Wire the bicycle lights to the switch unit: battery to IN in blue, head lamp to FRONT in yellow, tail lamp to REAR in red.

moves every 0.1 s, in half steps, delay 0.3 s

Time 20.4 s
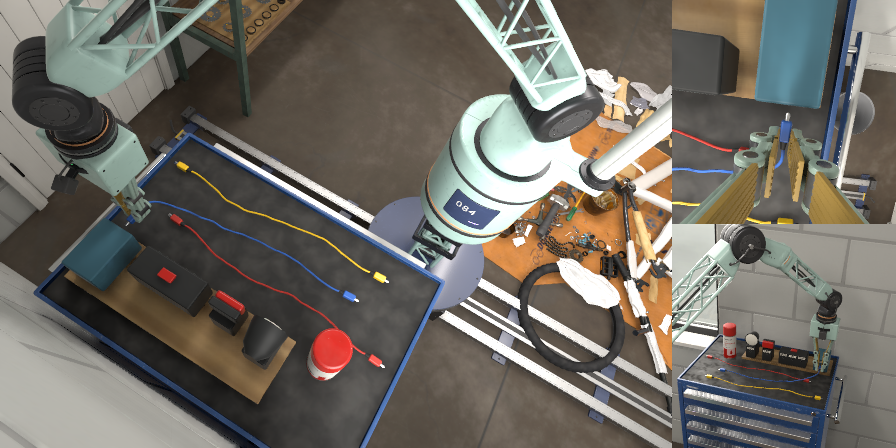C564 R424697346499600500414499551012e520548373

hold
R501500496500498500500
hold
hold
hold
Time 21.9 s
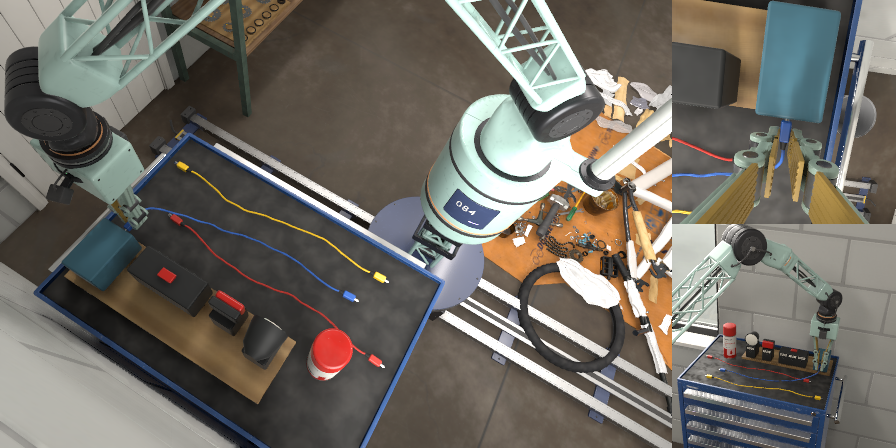C564 R423698343500600500413500550012e518550371

R490502486
R490502486
R493502489
hold
hold
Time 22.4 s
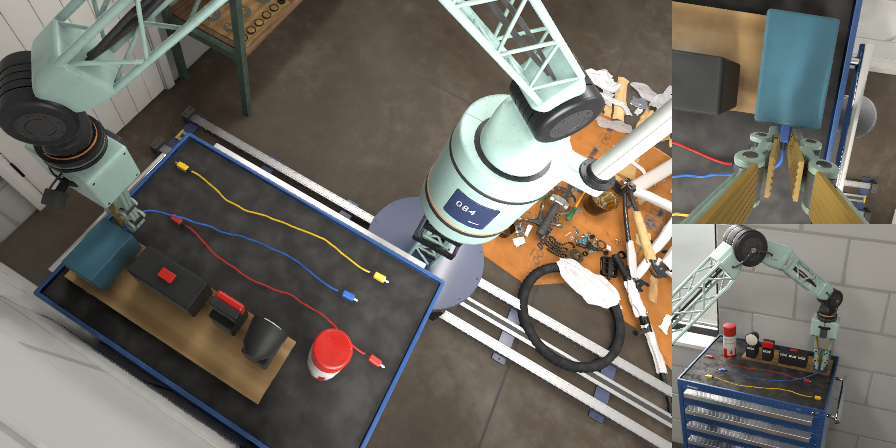C564 R422698341501600501413501550012e517552370

R497504495
R503504499
R502504501
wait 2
R503504499501500498526
hold
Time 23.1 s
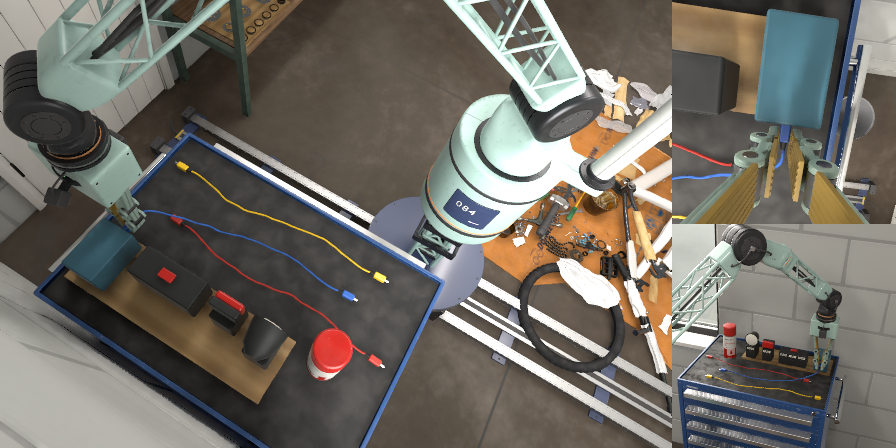C564 R422698341499600500414499550012e518551370

hold
hold
hold
hold
R505488506
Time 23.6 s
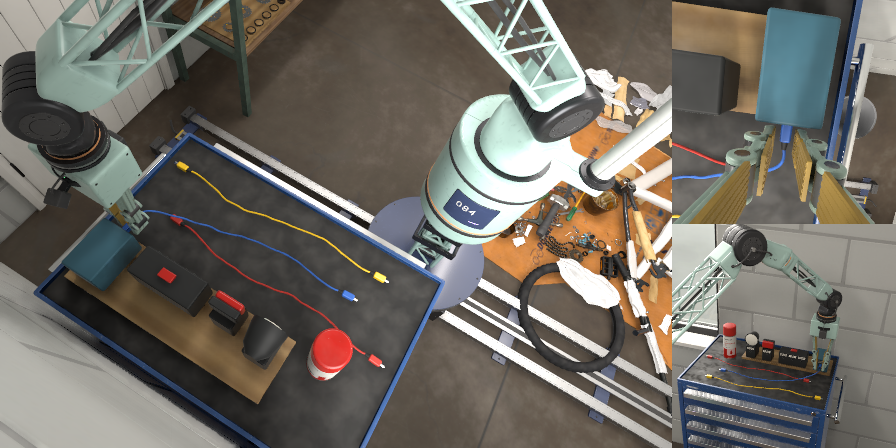C564 R422699341500600500414500550024e517551370

R514468517500498500500
R541458517499488502500
R579466502500470500500
R609482480500456500500
R619492468503448499500
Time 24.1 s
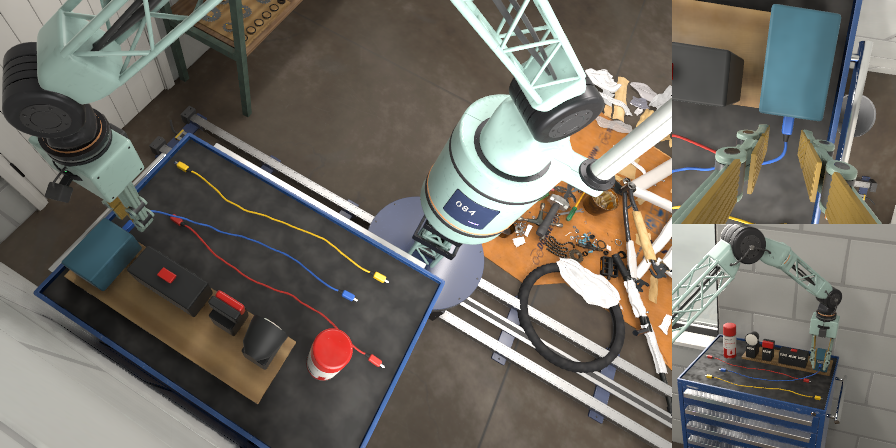C564 R424695343500600500413500549038e519549371

R625500463503446499500
R625506462501446496500
R626506464501446496500
R623500463502446494500
R621500460500444494500
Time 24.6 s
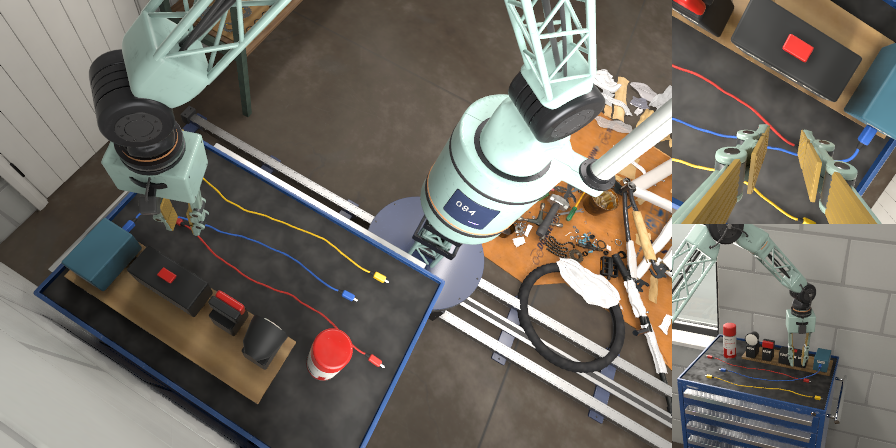C564 R449692338498600500401498514038e537533370

R619504460500444494500
R622506458500446494500
R623504457499446496500
R621504456499446496500
R622502458499446496500
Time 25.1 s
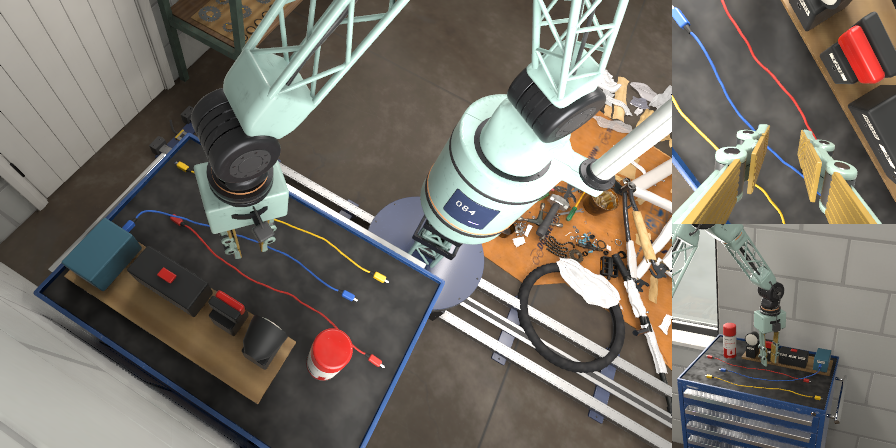C564 R484693328498600500408498461038e555523365

R622502458500446494500
R621502462500448494500
R603502465499456496500
R575502473499468496500
R543500482500480494500
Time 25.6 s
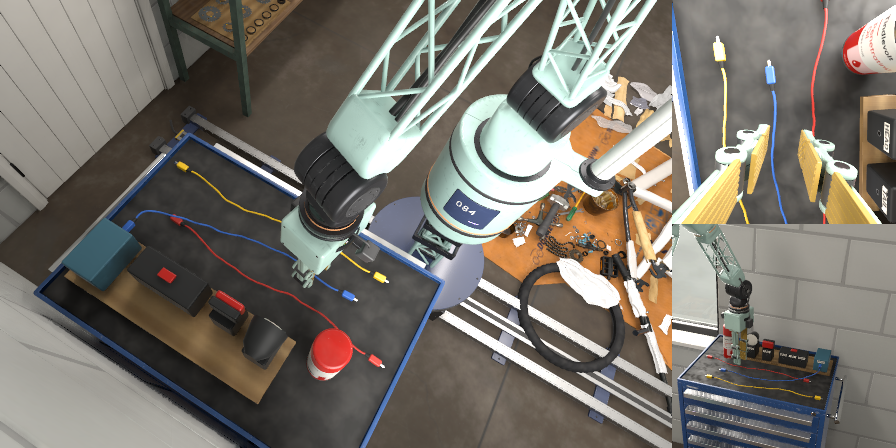C564 R516694317498600500437499422038e573516360

R518500491
hold
hold
R498500499499500497500
R500500500
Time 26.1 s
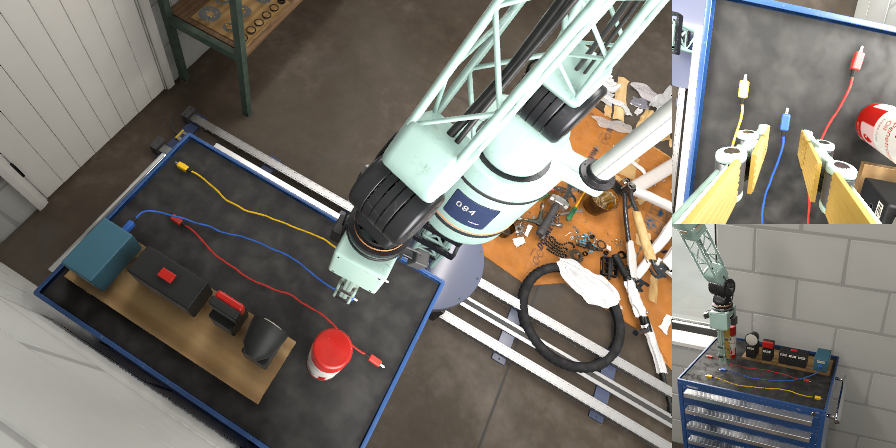C564 R530694312499600501455500411038e582513358

hold
R500512500500500500486
R497530501
R497550503
R497562501498502499500
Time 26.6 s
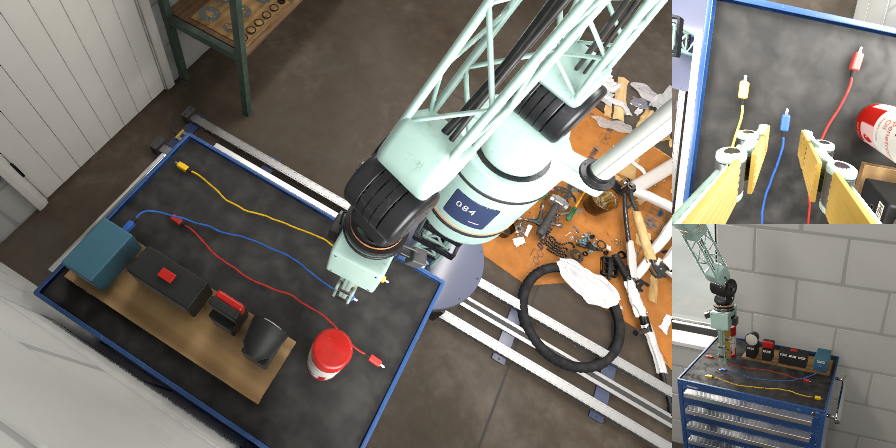C564 R529694312500600500454500411038e581513358

R498556499
R498544499
R500524500
R502510501
hold
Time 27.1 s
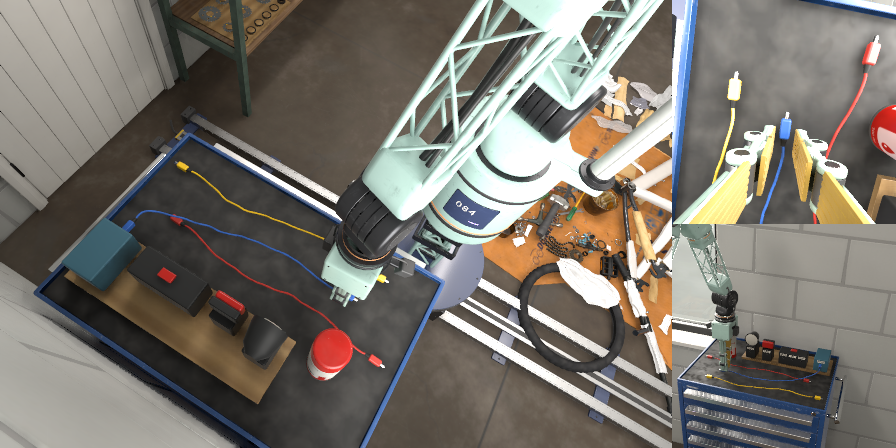C564 R529707312501600500454500411024e573519351

hold
R498500499500500500476
hold
hold
hold
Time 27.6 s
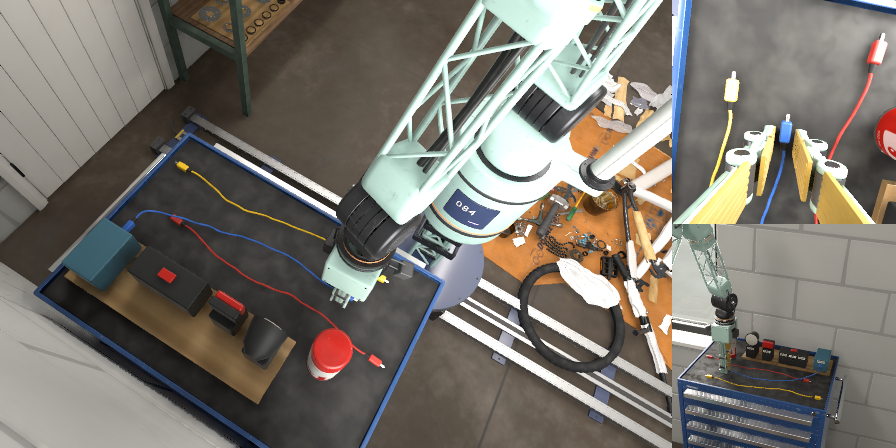C564 R529709312500600500454500411024e571520350

hold
hold
hold
hold
hold
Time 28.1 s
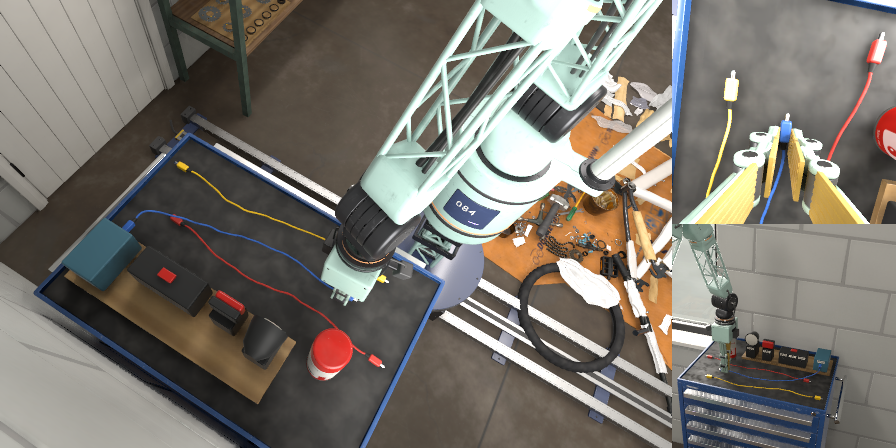C564 R529709312500600500454500411012e570521350

hold
R495476503
R487450507500502500500
R466422515500514500500
R442418518502528501500
R415438524503548499500
R395470526503564499500
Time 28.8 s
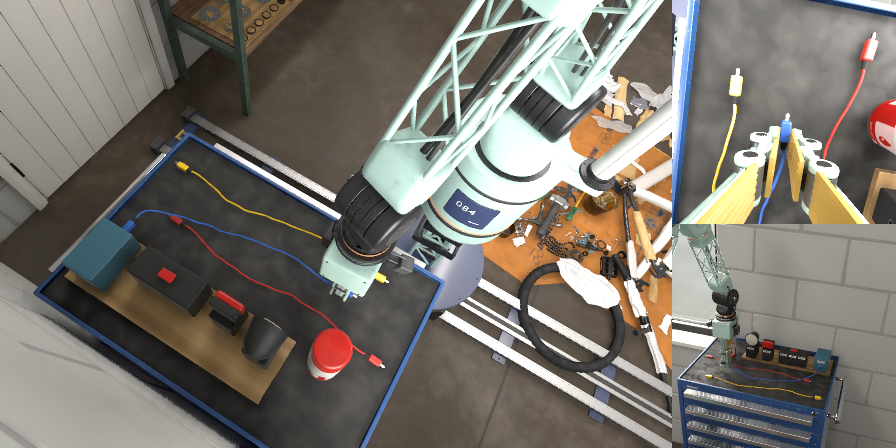C564 R527702313500600499452499412012e573518353

R388494530502572501500
R393500534501574503500
R396504532503574505500
R392508529503574505500
R388508530503574503500
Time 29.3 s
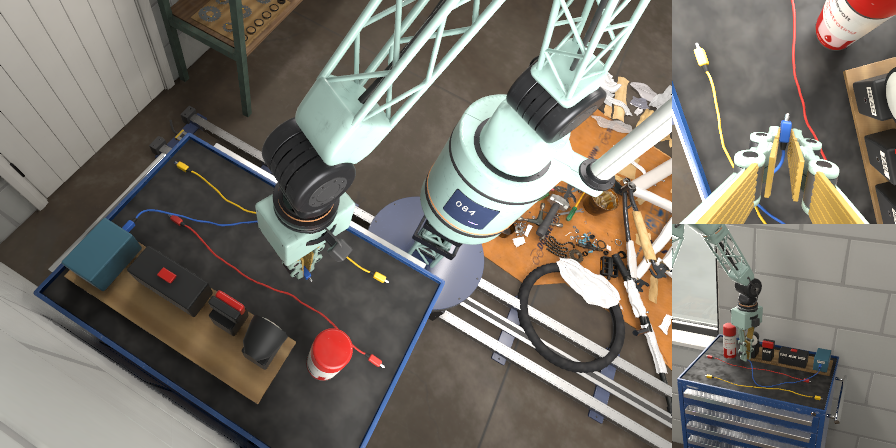C564 R506691319502600499420501440012e569517362

R387508534501572504500
R387508532501572504500
R390506529501572504500
R400512517503564505500
R416524507503550505500
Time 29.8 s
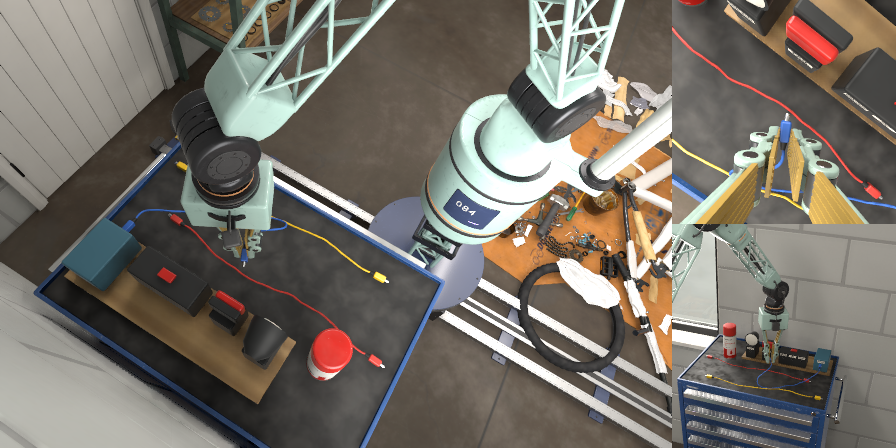C564 R479692327502600500400502502012e552525365

R442530490503530505500
R471530480501512504500
R493518481
R499508491
hold
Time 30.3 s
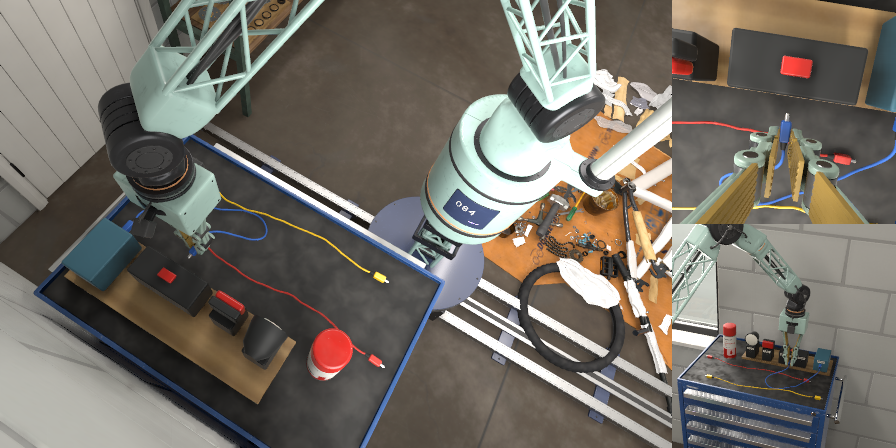C564 R456696330502600500413502549012e537535365

hold
hold
R497500497
R494502494
R492502491
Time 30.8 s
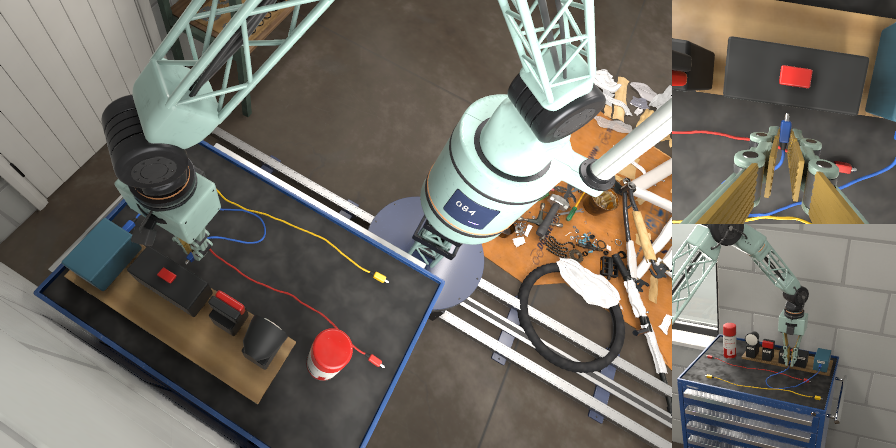C564 R455698328500600500413500550012e537536363

R492500491
R493500489
R495500490
R495500490
R492498491
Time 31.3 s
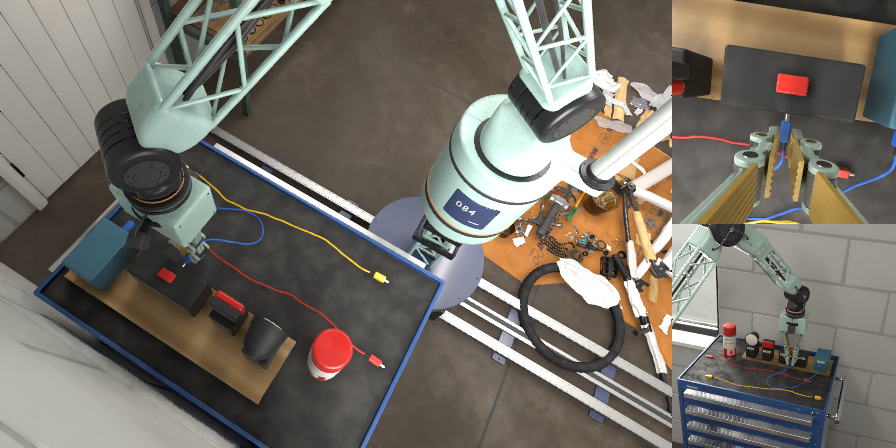C564 R453698327500600500413500550012e535537362

R491500489
R491500489
R490500486
R488500486
R489500488
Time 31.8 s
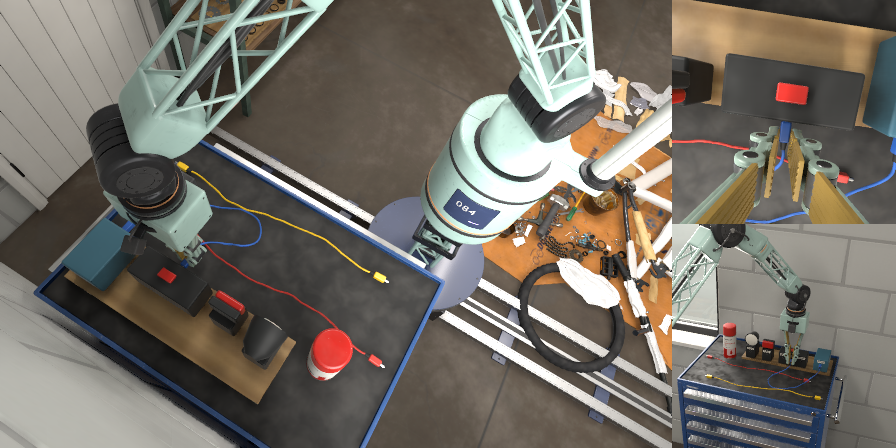C564 R452698325501600501413501550012e535538361

hold
R490500491
hold
hold
R495500496
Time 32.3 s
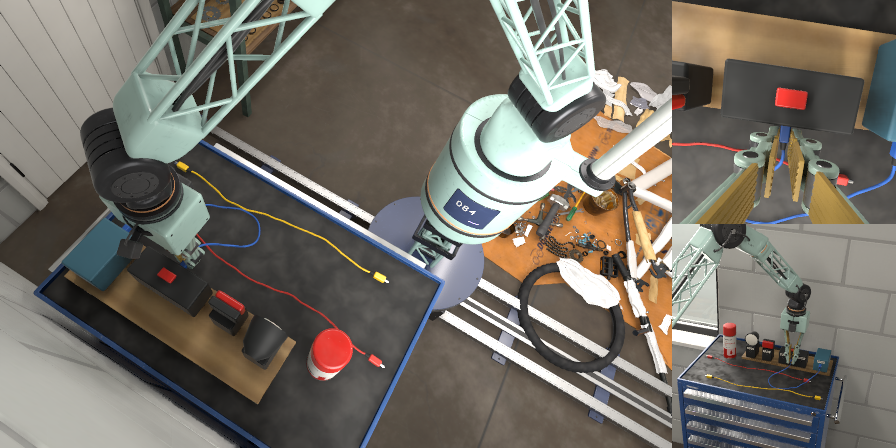C564 R452698324502600501413501550012e534539360

R499500502
R501500503
hold
hold
R499498502500500500526
hold
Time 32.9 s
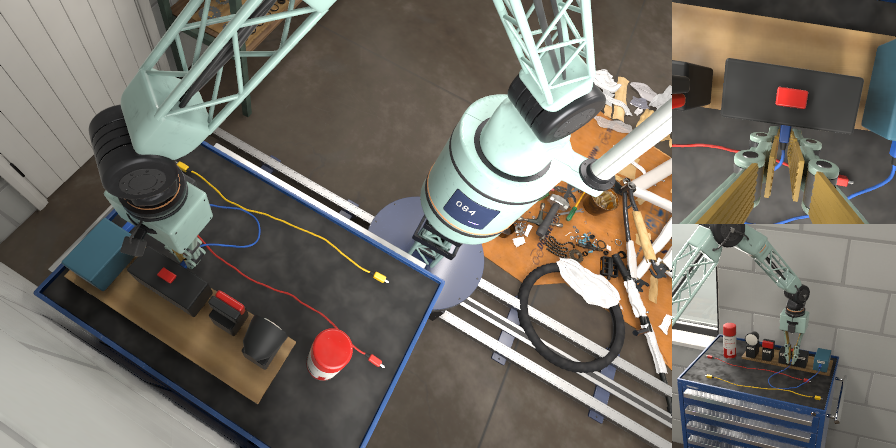C564 R452698324500600500413500550012e535538361

hold
hold
hold
hold
R507492504
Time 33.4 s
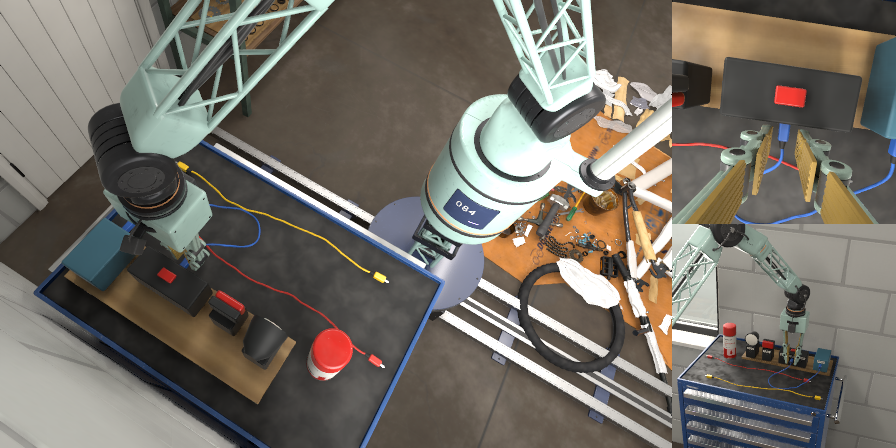C564 R452698324500600500414500550037e535538361

R514474515500498500500
R540462521500488500500
R574466517501470498500
R605478507501454498500
R620490500501444498500
R626496498503438499500
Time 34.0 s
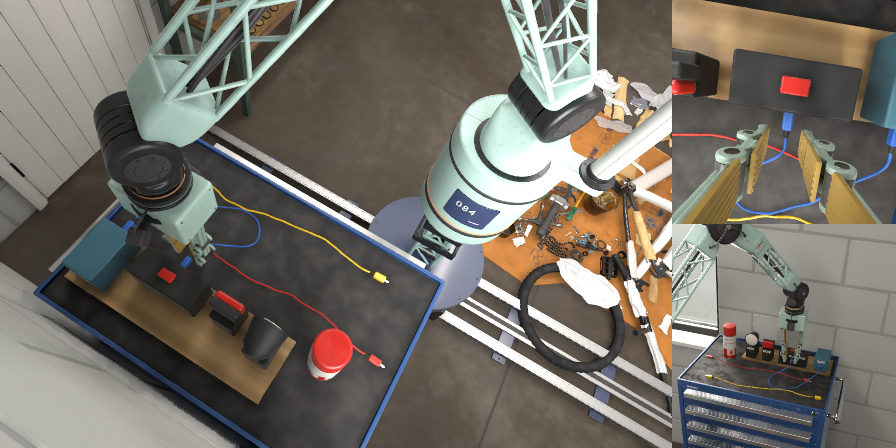C564 R455694327499600500412500547038e539534364

R626500493503438499500
R622500492501438496500
R620504491502438494500
R620506491502438494500
R621508494502438494500
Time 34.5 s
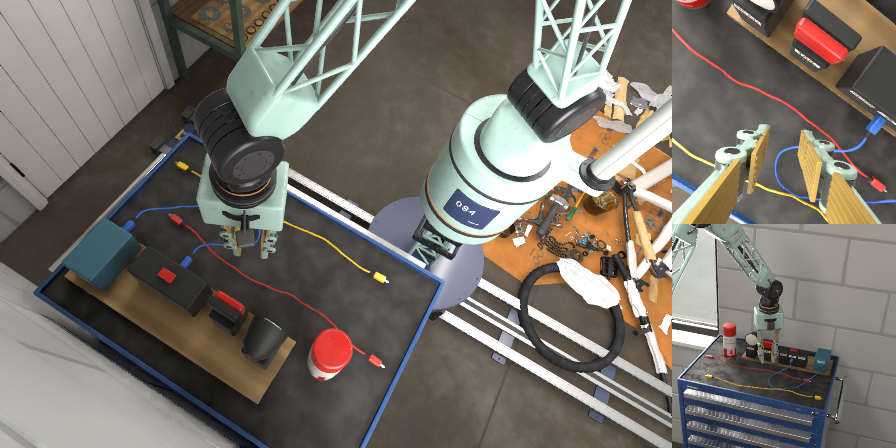C564 R485691327498600500400498500038e559521365

R623508496500438494500
R623506496500438494500
R621506494499440496500
R618508491501442496500
R601508492502452494500
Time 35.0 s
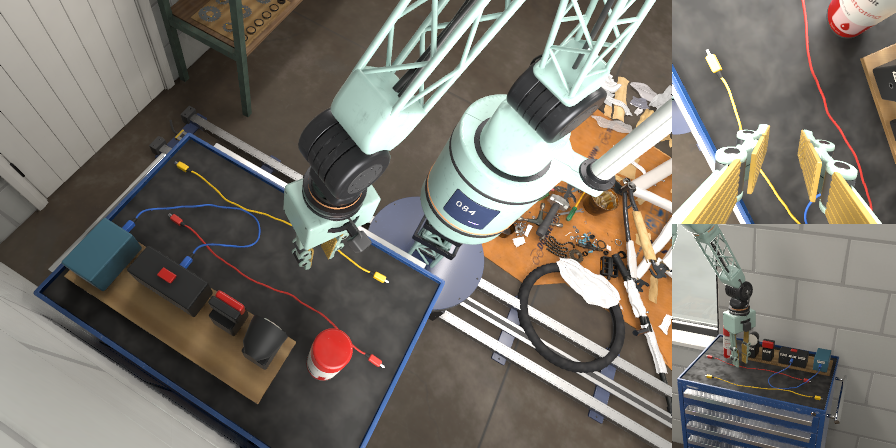C564 R517693325498600500415498447038e576513365

R573504494500464494500
R543500497498478493500
hold
R503500499499498496500
hold
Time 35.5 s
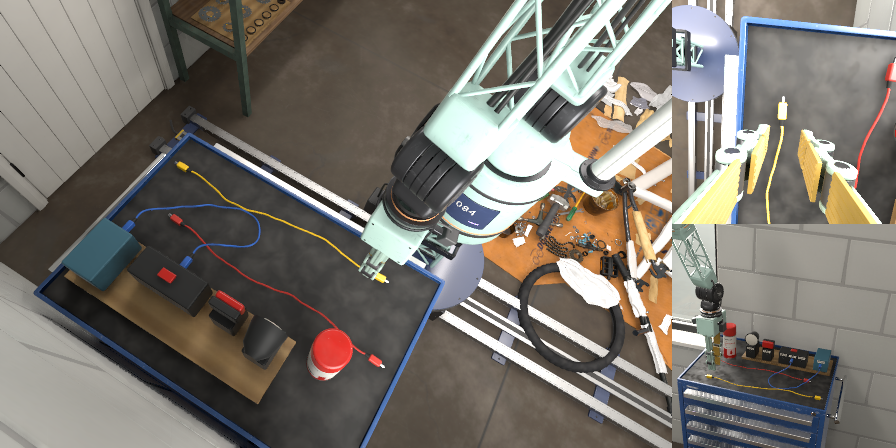C564 R544694323497600501448499415038e590508365

hold
R498518499501500498486
R496538499
R495558496
R497564497
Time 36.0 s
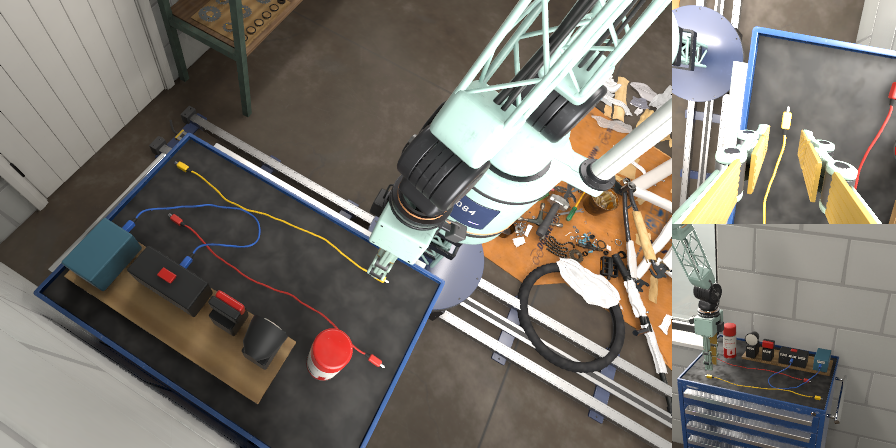C564 R546694323499600500452500412038e591508365

R501554498
R503536499
R504514501
hold
R500500500
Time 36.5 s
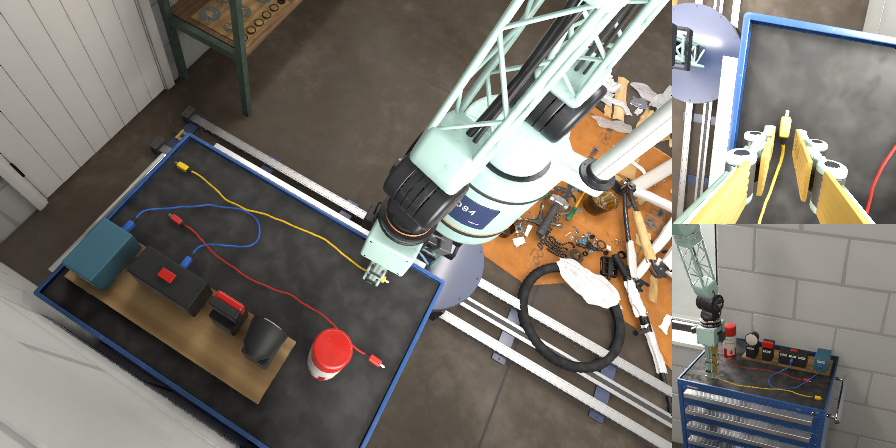C564 R545706323501600501452501412024e580515355

R500500500500500500476
hold
hold
hold
hold
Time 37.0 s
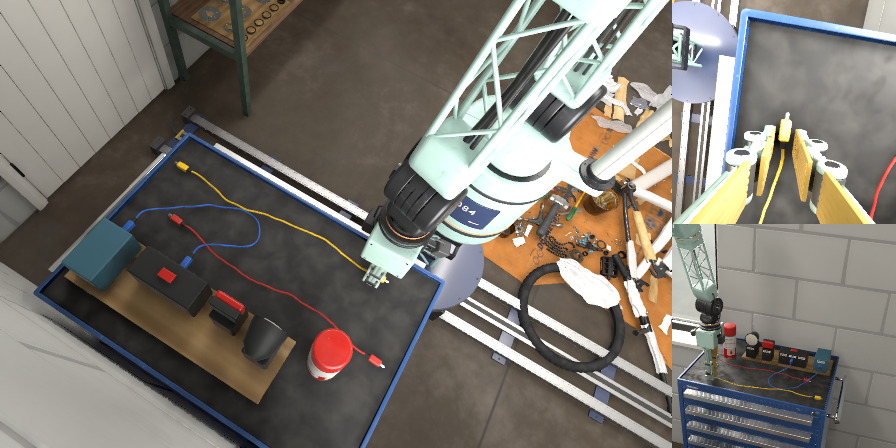C564 R546709323500600500452500412024e579516354

hold
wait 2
R496474499
R489444495500502500500
R473414492500514500500
R455408484500530500500
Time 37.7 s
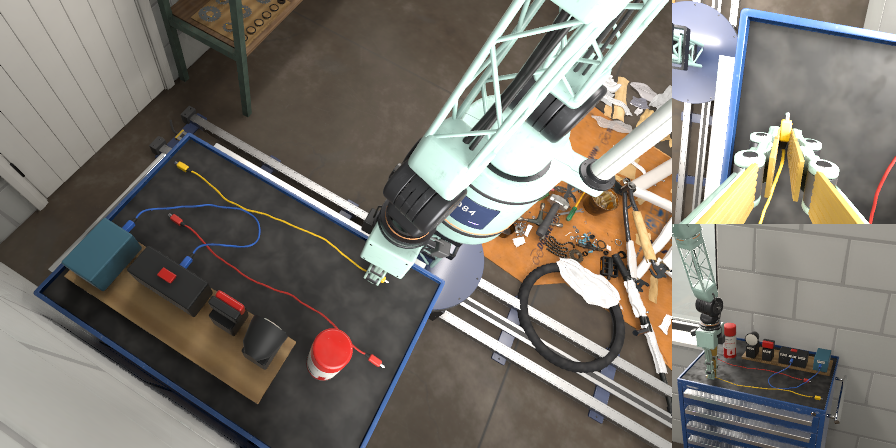C564 R546709323500600500452500412012e579516354

R446434479501550498500
R443470476501564498500
R437498474502572501500
R438502477501572503500
R439504475499572502500
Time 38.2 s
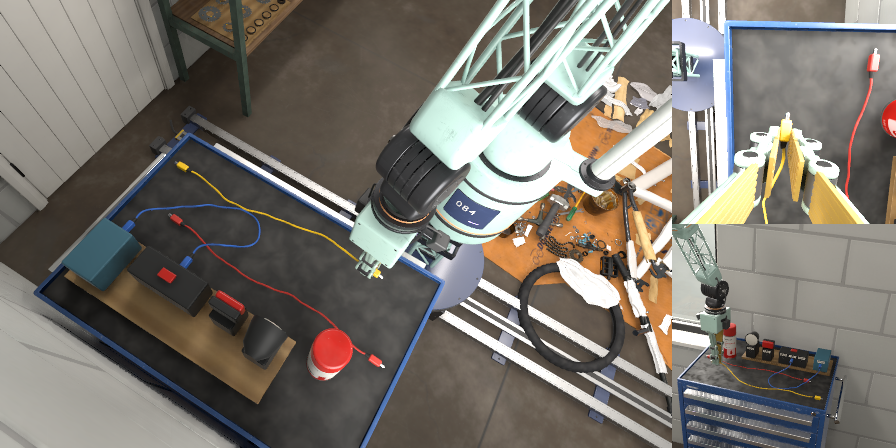C564 R539692321500600500440500420012e588509365

R439506475499570502500
R439506475499570502500
R441504475499570504500
R441504473501572504500
R439504473501570504500
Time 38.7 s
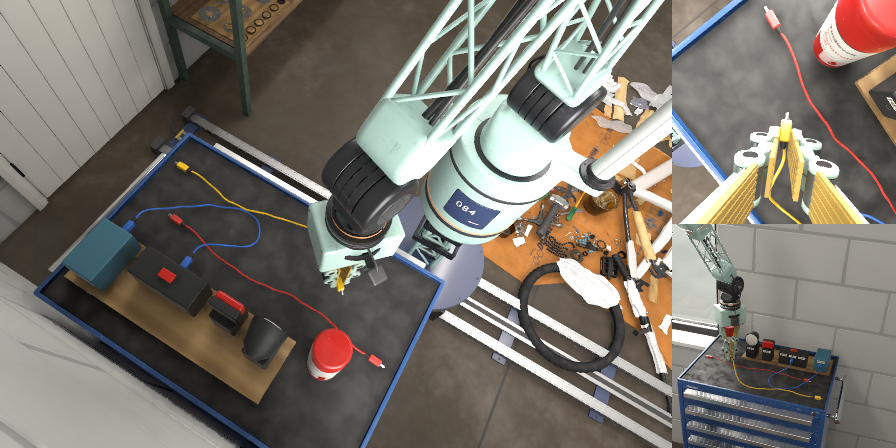C564 R522691313502600500402502478012e578514360

R442516469499560502500
R448524465499548502500
R462532467499528504500
R477528474499510504500
R490516484
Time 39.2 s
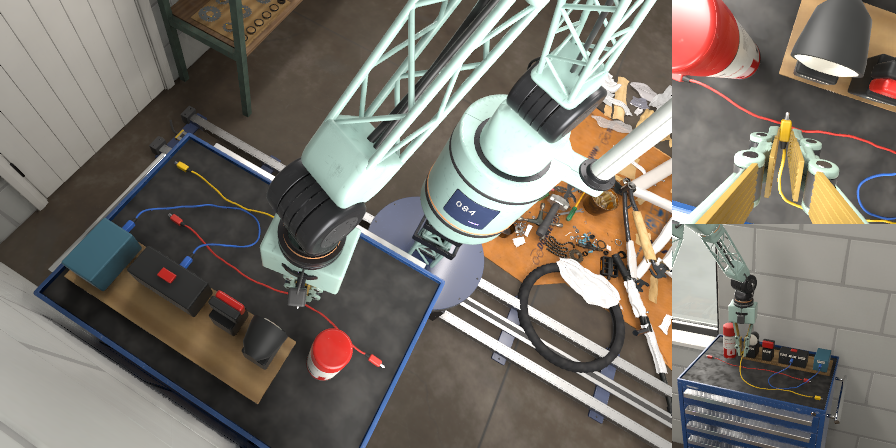C564 R507692306501600501408501539012e568520354

hold
R502500501
hold
hold
R499500496
